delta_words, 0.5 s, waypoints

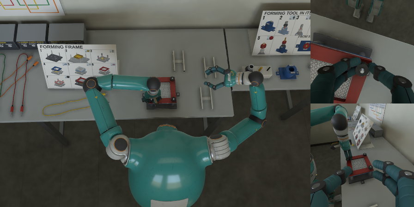R 327 1462 646, -87 45 20, 20 -4 98, 40, tips 0 -29 146, 12 28 146, -12 28 146. L 49 1683 601, -1 100 0, -96 -1 -28, 16, tips 0 19 146, 12 -10 144, -12 -17 147. Base. Camera 1784, 4 94 33, 100 -4 0

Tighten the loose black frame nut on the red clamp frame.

R right 1 away 1 close 1t500500500i500499500m500500500 L right 1 away 3 cw 7 close 15t500479490i500505497m500515494 B500500500
